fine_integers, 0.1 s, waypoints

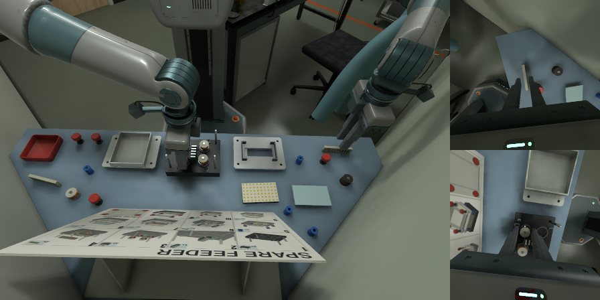R 593 13 47, -1 -9 -100, -100 1 1, 35. L 527 472 60, 0 0 -100, 100 -5 0, 22. Base. Camera 921 121 578, -56 1 -83, -1 100 2
59293,1324,4678,21664,-21823,877,3494,52733,47151,5995,22766,21647,30,2174,0,0,0

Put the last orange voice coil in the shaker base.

59433,1265,8500,21778,-21732,874,3494,52733,47133,5928,22764,21646,26,2174,52,41,-8
